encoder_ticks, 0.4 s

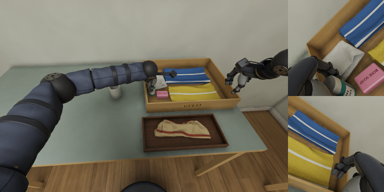R joints 81 80 -76 114 66 -67 45, 518 -387 194, 0 1 -100, 99 -12 0, 40, tips 15 20 124, 24 74 125, 7 75 125, -10 40 66, -21 39 59. L joints 80 9 -91 77 46 -69 70, 631 -46 83, 0 0 -100, -99 11 0, 28, tips 15 -25 124, 24 -69 126, 6 -67 125, -10 -43 56, -22 -42 51. Torso joints 708. Base. Head 0 49. Camera 129 0 577, 66 0 -75, 0 -100 0
2969,2959,1182,3348,2798,1280,2555,40,15,20,124,24,74,125,7,75,125,-10,40,66,-21,39,59,2954,2155,1011,2922,2572,1263,2839,28,15,-25,124,24,-69,126,6,-67,125,-10,-43,56,-22,-42,51,708,0,0,2048,2048,2602

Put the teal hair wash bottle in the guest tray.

2969,2960,1182,3348,2798,1281,2555,40,15,20,124,24,74,125,6,74,126,-10,40,66,-21,39,59,2952,2154,1010,2920,2569,1265,2839,13,17,-41,120,22,-59,123,6,-62,123,-10,-43,56,-21,-42,51,708,0,0,2048,2048,2602
